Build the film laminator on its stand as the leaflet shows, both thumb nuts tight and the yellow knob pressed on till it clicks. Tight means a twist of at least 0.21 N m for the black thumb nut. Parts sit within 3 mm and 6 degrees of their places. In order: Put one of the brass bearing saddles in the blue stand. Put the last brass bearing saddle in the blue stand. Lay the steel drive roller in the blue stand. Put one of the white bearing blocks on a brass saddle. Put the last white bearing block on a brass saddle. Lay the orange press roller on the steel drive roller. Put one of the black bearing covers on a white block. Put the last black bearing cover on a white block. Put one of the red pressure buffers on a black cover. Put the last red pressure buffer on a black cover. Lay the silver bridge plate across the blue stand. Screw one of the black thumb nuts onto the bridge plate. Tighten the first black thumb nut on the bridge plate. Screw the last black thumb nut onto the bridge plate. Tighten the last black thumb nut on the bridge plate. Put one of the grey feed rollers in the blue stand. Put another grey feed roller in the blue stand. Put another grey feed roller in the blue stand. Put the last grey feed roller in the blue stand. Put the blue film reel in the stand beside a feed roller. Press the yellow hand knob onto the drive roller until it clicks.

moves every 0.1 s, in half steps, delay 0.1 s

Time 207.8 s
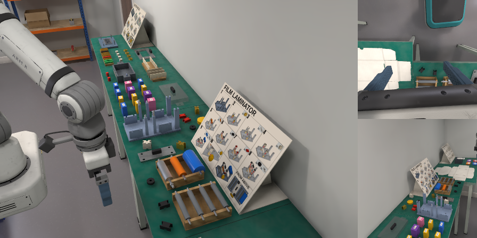C533 R451627377500600499457501590110e380523417

hold
B504500500
B514500500
B526500500
B535500500
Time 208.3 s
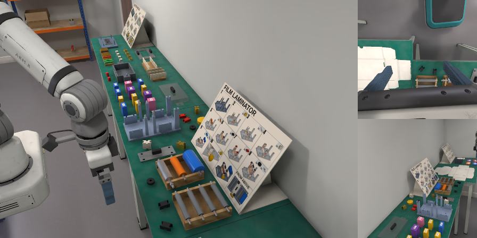C533 R453627378500600499457501590110e382523418

B538500500
B536500500
B530500500
B518500500
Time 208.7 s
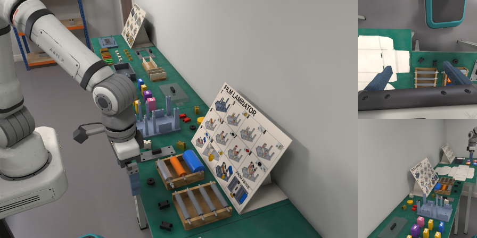C533 R467627385500600499457501590110e395523424

hold
hold
hold
hold
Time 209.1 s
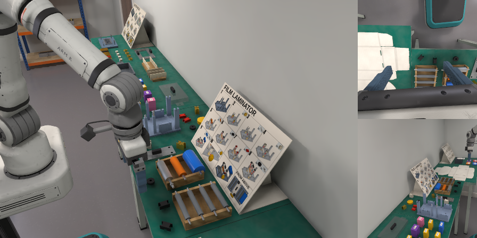C533 R469627386500600499457501590110e399523426

hold
hold
hold
hold
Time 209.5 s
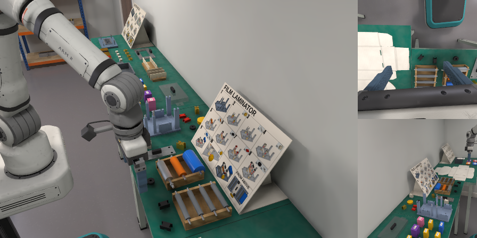C533 R470627386500600499457501590110e399523426

hold
R503504514500496500500
R509510531500490500460
R517520552500482500460
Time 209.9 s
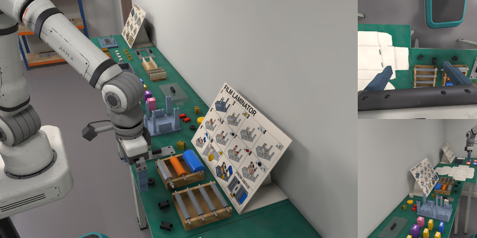C533 R470628388500600499455501589110e399523426

R523528569500474500460
R527536584500464500500
R530540596500456500460
R531542598500450500460
